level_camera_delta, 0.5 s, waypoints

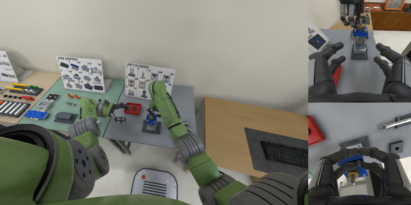R 17 678 395, 0 100 0, 92 0 -40, 0, tips 18 -7 131, 18 6 131, -18 11 131, -18 -13 131. L -192 669 386, 96 26 -14, -14 0 -99, 72, tips 18 44 147, 18 -44 147, -18 -43 147, -18 44 146. Base. Camera 828, 0 81 59, 100 0 0

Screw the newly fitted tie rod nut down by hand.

R505500497501539500500t500518483i500472474m500468473r500531474 L500500500500500500499t500500500i500500500m500500500r500500501 B500500500
